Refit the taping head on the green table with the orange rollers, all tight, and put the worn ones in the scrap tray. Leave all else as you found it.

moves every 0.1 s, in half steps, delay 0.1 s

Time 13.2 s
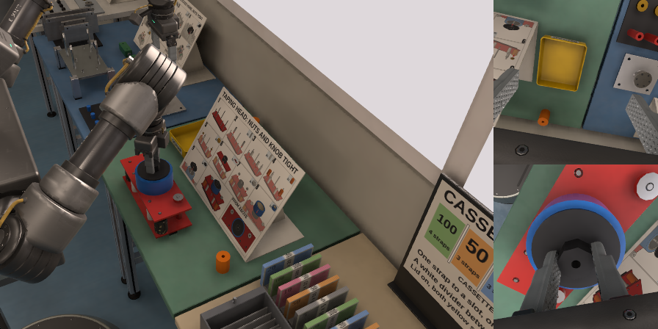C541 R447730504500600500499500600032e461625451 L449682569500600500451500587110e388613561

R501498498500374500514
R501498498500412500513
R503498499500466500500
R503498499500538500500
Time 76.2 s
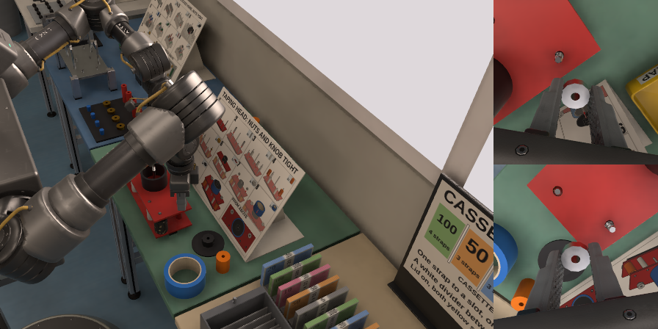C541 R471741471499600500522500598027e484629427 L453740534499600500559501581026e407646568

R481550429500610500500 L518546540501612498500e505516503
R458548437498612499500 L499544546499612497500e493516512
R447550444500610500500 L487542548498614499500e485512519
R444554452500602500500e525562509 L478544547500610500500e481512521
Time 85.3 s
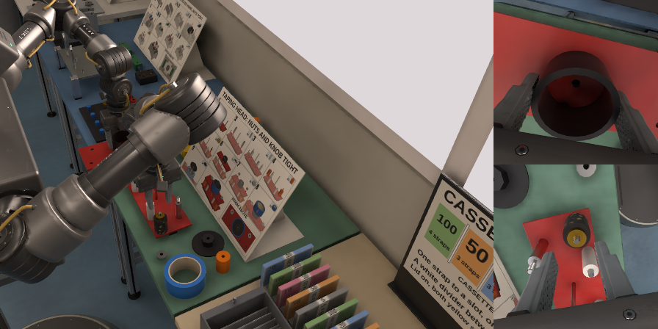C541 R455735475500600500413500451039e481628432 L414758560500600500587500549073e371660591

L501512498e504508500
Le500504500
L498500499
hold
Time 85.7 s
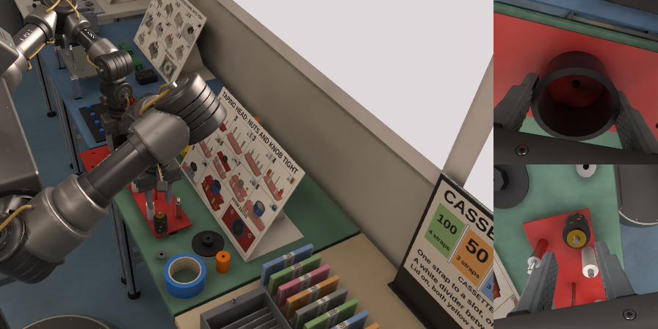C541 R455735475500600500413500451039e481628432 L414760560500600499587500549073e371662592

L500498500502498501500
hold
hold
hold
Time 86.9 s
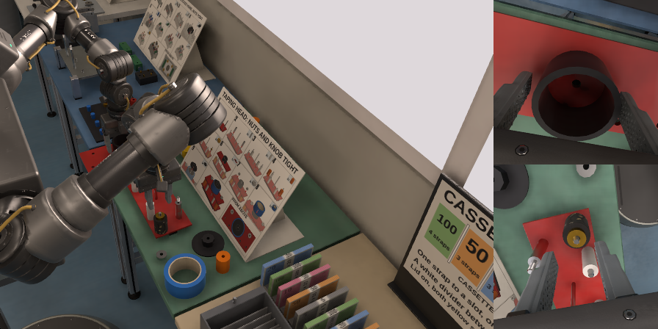C541 R455735474500600500413500451039e481628431 L414760559500600500587500550092e371662592

L500490500
L500466500
L502442492500500500460
L507426479502500501460
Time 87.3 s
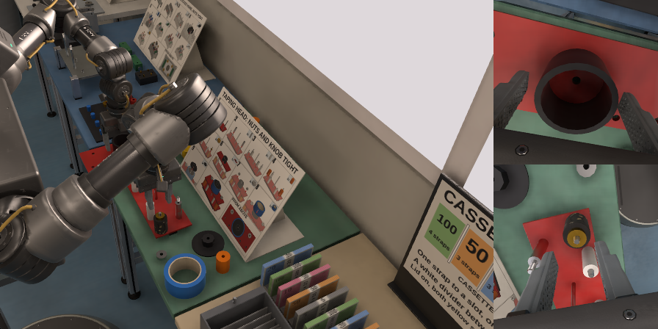C541 R455735475500600500413500451039e481628431 L414753559500600500587500550092e370658591

L515428453502500501460
L529434417e563440467
L539444388e593442450
L545452374499502502460e611446435
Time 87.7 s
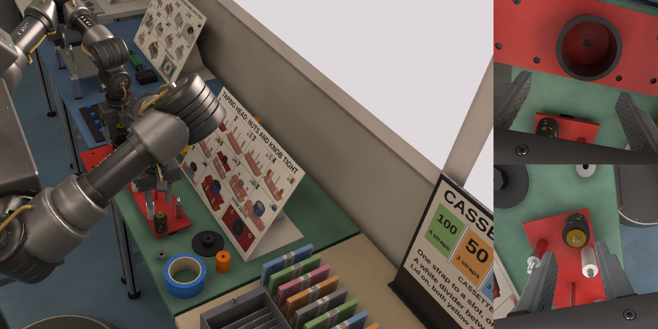C541 R455735475500600500413500451039e481628432 L419742546500600501587499550072e380648585

L543462377499502502467e606456432
L533474402
L524484431
L513492466498500499500
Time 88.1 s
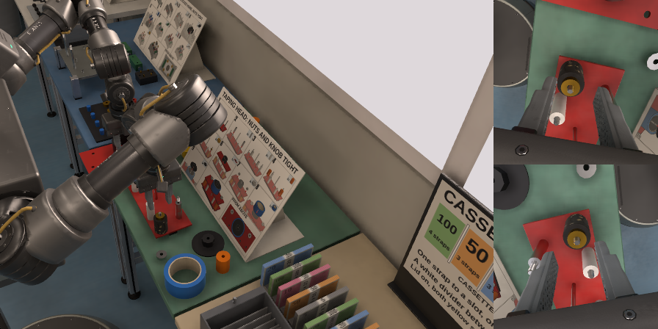C541 R455735474500600500413500451039e481628431 L426736525500600501587500549039e398641573

hold
hold
hold
R500520500 L501518498
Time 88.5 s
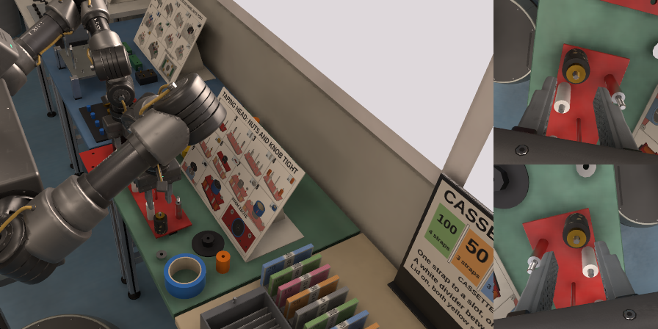C541 R455735475500600500413500451039e481628431 L426736525500600500587500549039e399641573

R500538500 L501536498
R500544500 L501544498
R502536501 L502538501
R500528500 L500530500
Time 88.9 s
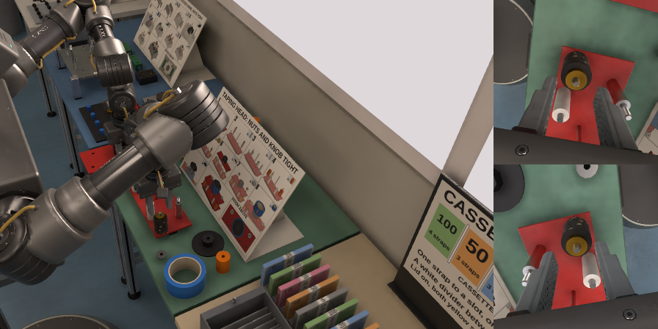C541 R455742475500600500413500451039e482634434 L427743524500600500587500549039e402646573

R498522499 L498522499
R498520499 L498520499
R500518500500500500461 L500518500500500500461
R500514500
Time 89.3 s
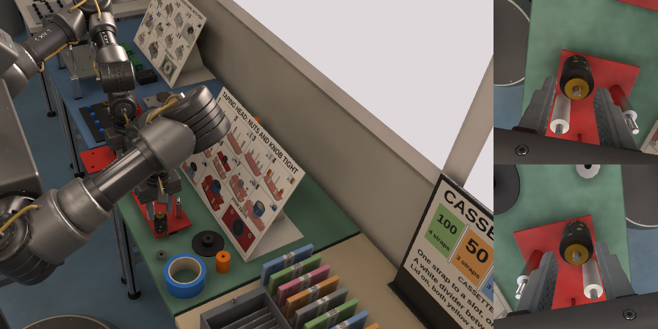C541 R455747475500600500413500451039e483637436 L426747524500600500587500549039e403650573

L500504500
hold
hold
L500500500
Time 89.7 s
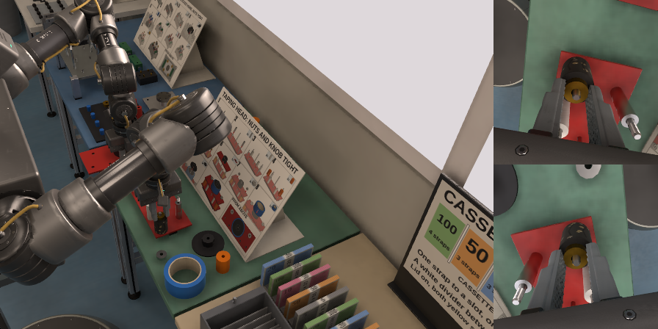C541 R455747475500600500413500451023e483638436 L426747524500600500587500549023e403651573

hold
hold
R500470500 L500472500
R501446498500502500500e489452480 L498448503e480452498
R511436488500504500500 L489438512500496500500
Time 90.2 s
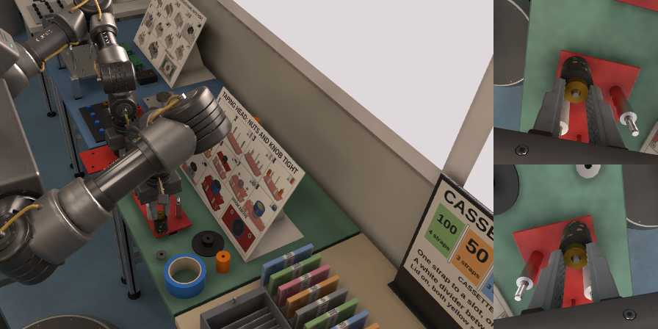C541 R455741474500600500413500451023e482634434 L426741525500600500587500549023e401647573

R525454477500508500500 L477458524500492500500
R542506462500514500500 L466510538500486500500
R554560455500518500500 L463560548500484500500
R548598456499518502500 L466598543500482500500
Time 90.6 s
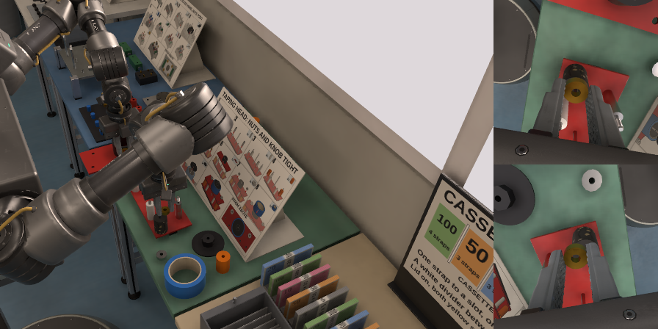C541 R463744467500600501409500460023e487634427 L420745532500600500582500557023e394647579

R534604469500516500500e538584499 L478604531500484500500
R517592482498512499500e523572513 L487592515500486500500
R507570492501508498500e517566510 L492568507500492500500
R499548497e517556503 L495544501
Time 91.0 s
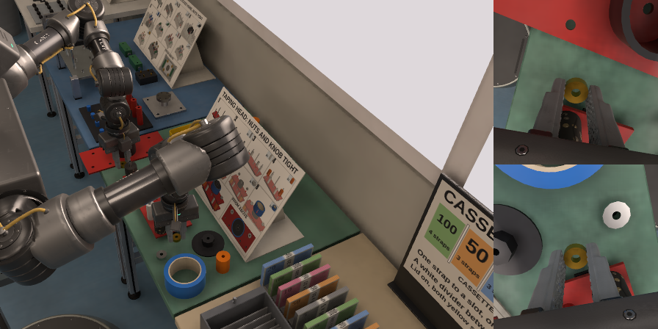C541 R466760464500600500406500466023e493648427 L418760535500600500578501563023e393662583

R499532497e516548496 L498530499
R501518498 L501516498
hold
hold
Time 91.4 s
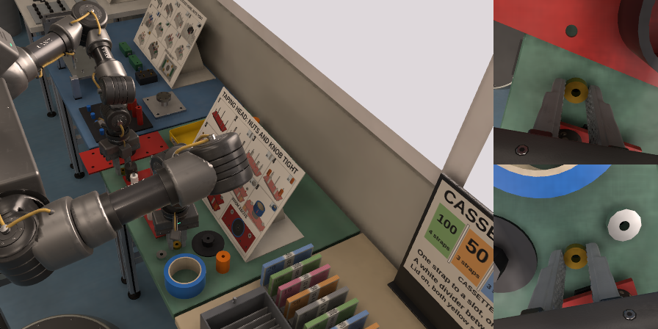C541 R467764464500600501406500467023e495655426 L417764535500600500578500563023e394666583

hold
hold
R500500500500500500516 L500500500500498500516
hold
hold
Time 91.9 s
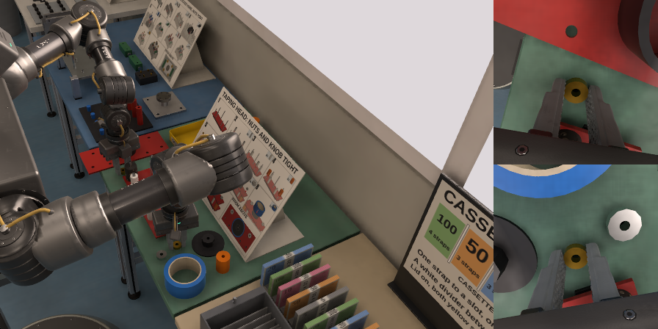C541 R467764464500600501406500467026e495655426 L417764535500600500577500564028e394666583

hold
hold
hold
R501494498500502500500 L500494500500502500513
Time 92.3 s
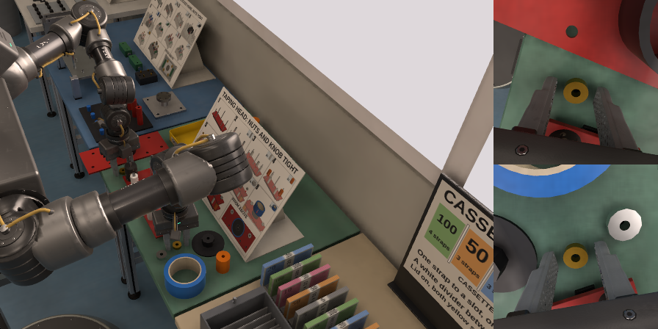C541 R467764464500600501406500467039e495655427 L417764535500600500577500564039e394666583

R508472493500504500500 L501468498500514500500
R523448488500508500513 L502438497500530500500e495442493
R559434469500520500500 L509408489500560500500
R593434450500532500500 L514396480500586500500
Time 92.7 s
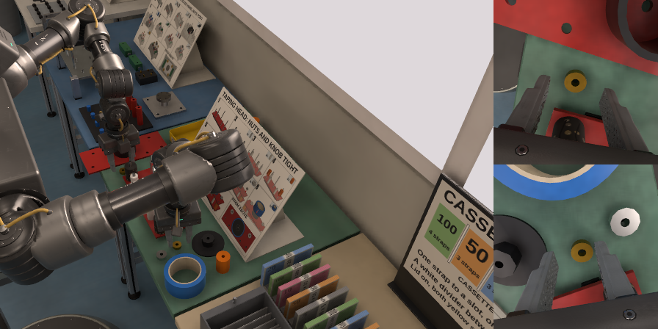C541 R474755460500600500403500475052e496648420 L418752534500600499591500541052e393657582

R616440438500538500500 L524408470500592500500
R619450437500538500500e520484385 L531434462502582501500
R602464448499530502500e513494408 L536466458502566501500
R576476463499522502500e507498439 L536486458500550500500
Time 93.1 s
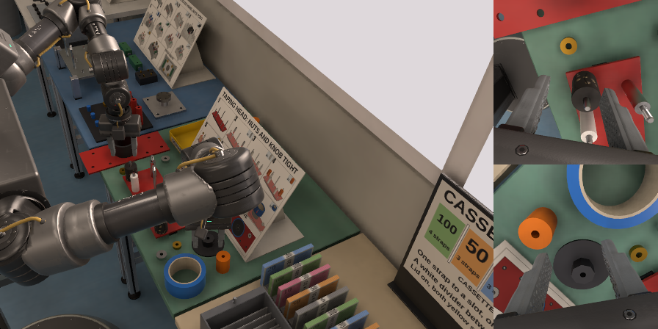C541 R493746450500600501400500496052e500644398 L423741528500600501600500495052e397646576

R544486479498512499500e503498471 L524498470500530500500
hold
hold
hold
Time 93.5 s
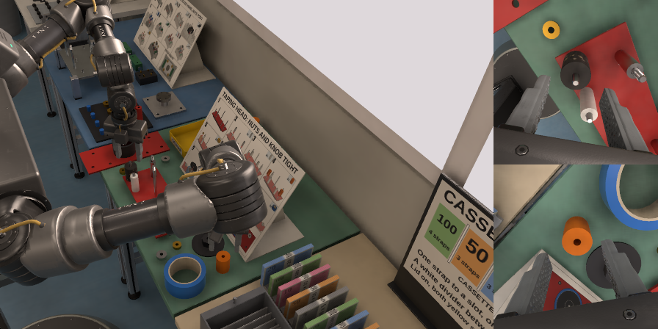C541 R498745447500600500400500501052e500643394 L426740525500600501598500481052e401645573

hold
R500500500 L502516501
L502532501
L502536501
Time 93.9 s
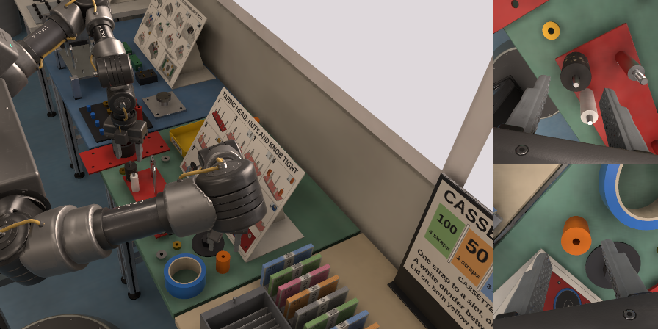C541 R498745447500600500400500501052e500643395 L426743525500600501598500482052e402647573

L500530500498500499500
L500524500
L497522501
L500522500
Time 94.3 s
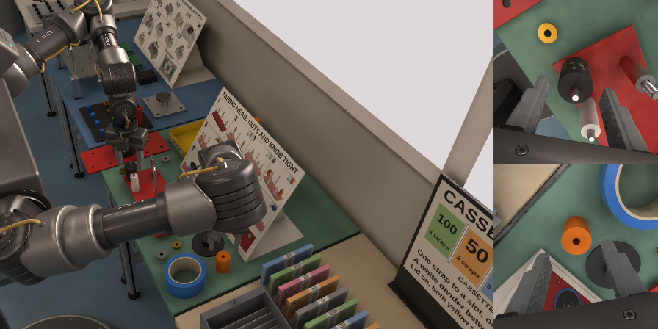C541 R498745448500600500400500501052e500643395 L426748525500600500598500482052e403652574

L500524500
L500528500e509516496
L500528500500500500460
L500520500500500500460
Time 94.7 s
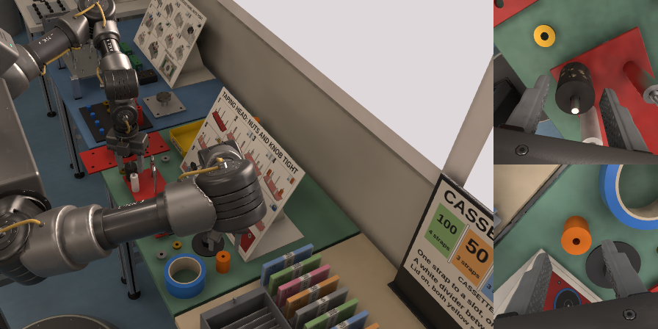C541 R498745448500600500400500501052e500644395 L426754525500600500598500482052e405656574

L500508500500500500460
L500500500500500500463
hold
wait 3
L500472500
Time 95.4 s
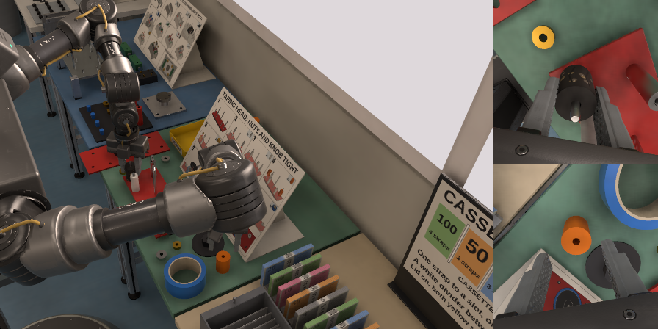C541 R498745448500600500400500501052e500644395 L426754525500600500598500482034e405656574

L500446500
L500424500
L500422500
L504424505500504500500
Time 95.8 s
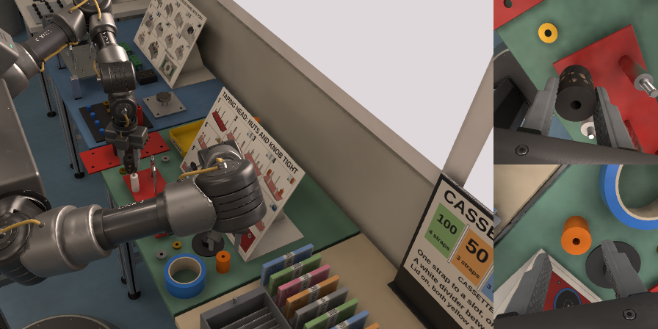C541 R498745447500600500400500501052e500644395 L427742525500600500598500482034e401647574

L513436517500510500500
L539462545500526500500e473474507
L562490573500544500500e482498511
L580514594500560500500e493516512
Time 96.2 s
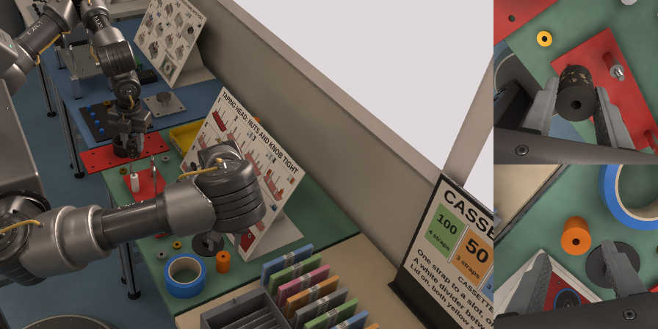C541 R498744447500600500400500501052e500643395 L435734534499600499592500462034e396641575

L586526603501570498500e502522508
L586530607501576498500
L588532608501578498500
L587534605501576498500
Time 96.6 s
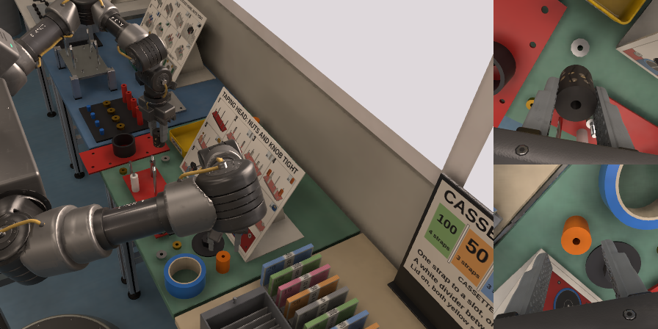C541 R498745448500600500400500501052e500643395 L449739552499600499568500427034e398646575

L585534602502570497500
L571530585502554497500
L551522564502536497500e535530483
L528514535503520499500e519520490
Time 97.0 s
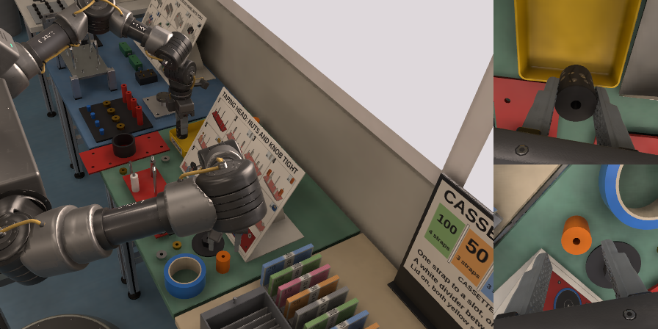C541 R498745448500600500400500501052e500643395 L463745568500600499536499407034e406651571

Le509512496
hold
hold
hold
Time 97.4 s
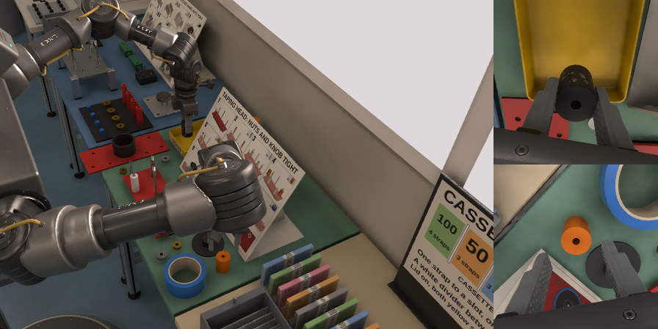C541 R498745448500600500400500501052e500644395 L464746570500600500533500406034e407653571

L500520500
L500540500
L500552500
L502550501
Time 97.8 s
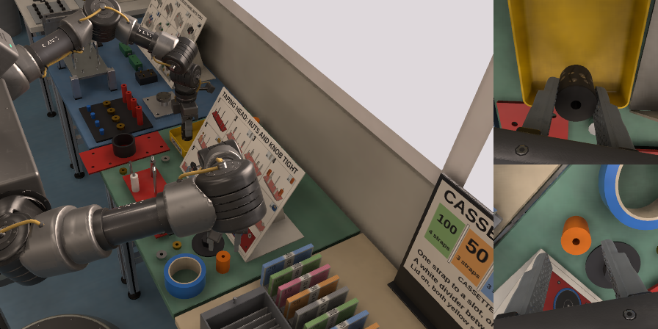C541 R498745448500600500400500501052e500643395 L465753570500600500533500406034e408657571

L500540500
L498528499
L498514499
hold
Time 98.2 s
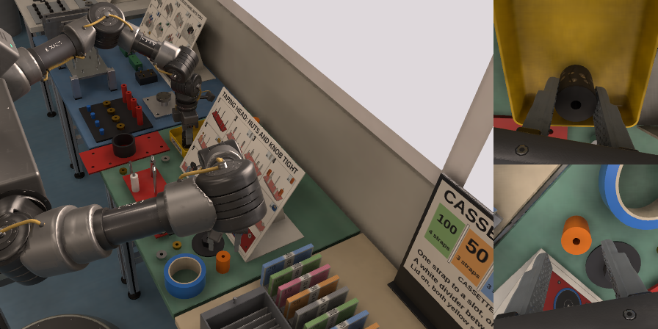C541 R498745448500600500400500501052e500643395 L464758570500600500533500406034e409661571

L500500500
hold
hold
L500500500500500500518
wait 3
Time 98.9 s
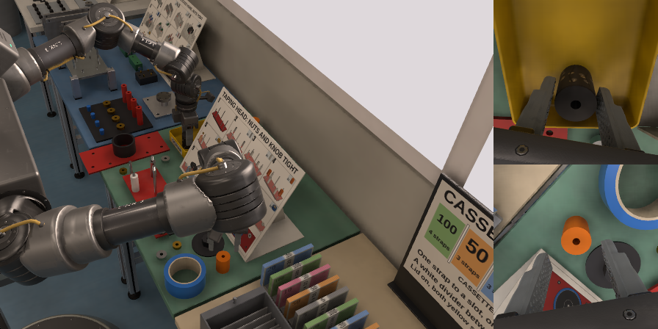C541 R498745448500600500400500501052e500643395 L464758570500600500533500406052e409661571

L500486500
L501458498
L499424490500502500500
L496398475500506500500
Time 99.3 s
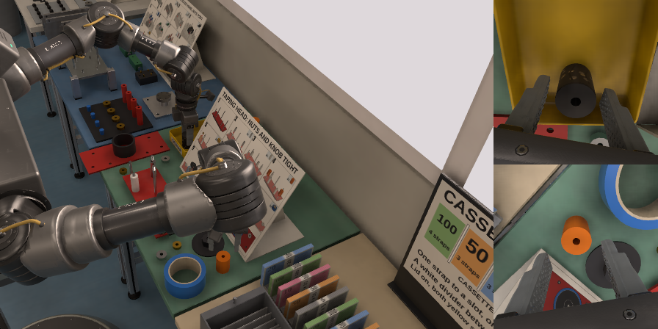C541 R498745448500600500400500501052e500643395 L465753570500600500533500406052e408656571

L494384455500510500500
L493380436500512500500
L493382420500514500500e489414471
L493388408499516502500
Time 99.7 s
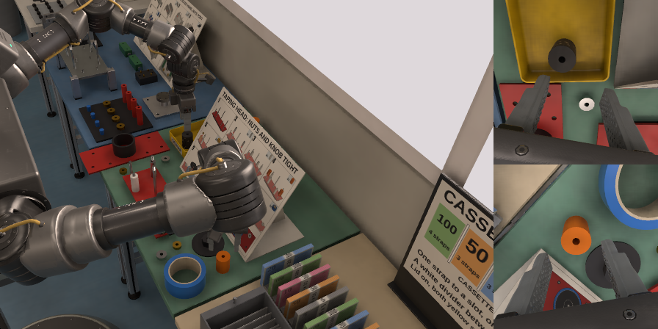C541 R498745448500600500400500501052e500643395 L463732561500600500527500404052e404641568

L493396399499518502500e498414451
L490408388499520502500e500420444
L489426378499520502500e505432443
L486446368499520502500
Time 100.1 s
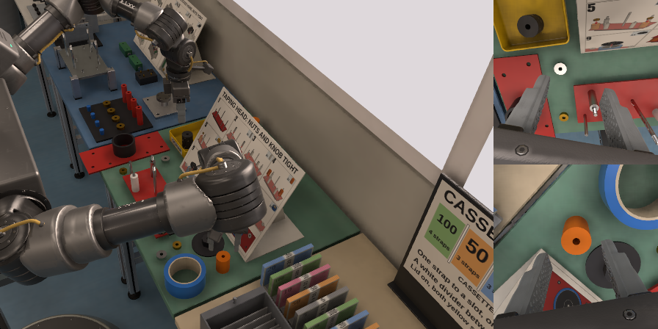C541 R498745448500600500400500501052e500644395 L462713541500600500515500401052e404626559

L486470363499520502500
L486500363500520500500
L487530361498520499500
L488554369497518501500
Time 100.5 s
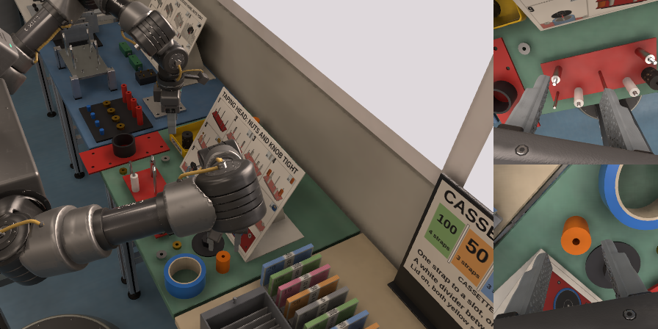C541 R498745448500600500400500501052e500643395 L459708515500600501502501400052e411623549

L488572376497518501500
L490586384500518500500e567544435
L489594390500516500500e568552430
L490598397500514500500e568570433
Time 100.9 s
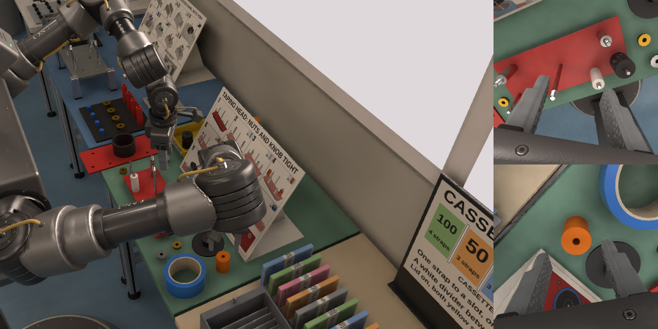C541 R498745448500600500400500501052e500643395 L457723492500600501490501401052e424631536

L491588412498512499500
L493572432498510499500
L494548458498506499500
L496524479
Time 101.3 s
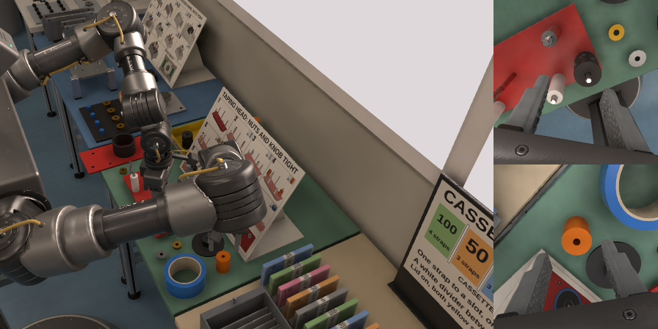C541 R498745447500600500400500501052e500643395 L455739475500600500482500402052e433643526

hold
hold
hold
hold
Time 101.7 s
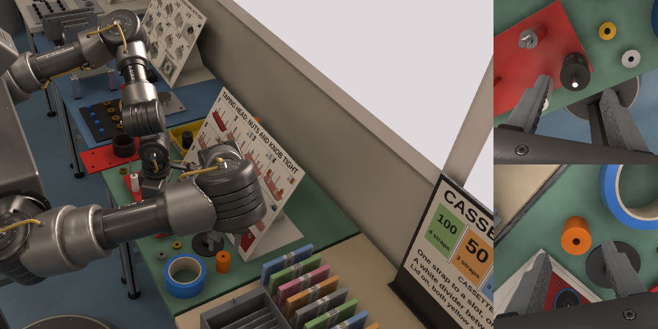C541 R498745448500600500400500501052e500643395 L455740475500600500482500402052e433644526

L500516500
L500530500500502500500
L499536502
L499530502
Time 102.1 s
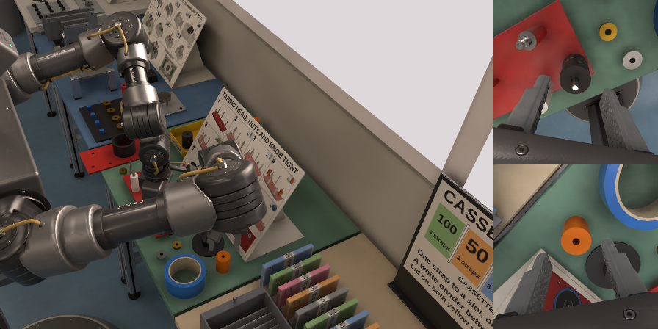C541 R498745447500600500400500501052e500643395 L455744475500600500481500402052e434647525

L500524500
L498522499
L498524499
L498526499
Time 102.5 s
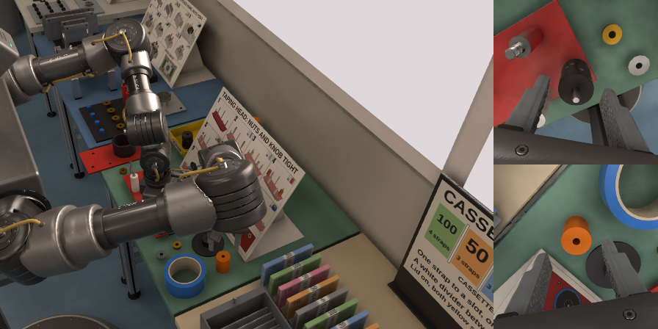C541 R498745447500600500400500501052e500643395 L455749475500600500481500402052e435651525

L500528500
L500528500500500500460
L500520500500500500460
L500510500500500500460
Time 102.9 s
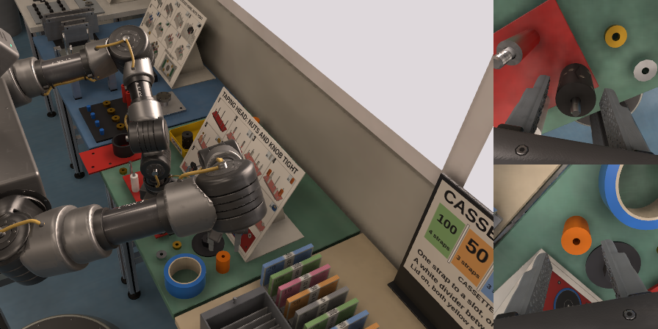C541 R498745448500600500400500501052e500643395 L455754475500600500481500402046e437655525

L500500500500500500460
L500498500500500500465
hold
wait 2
L500474500
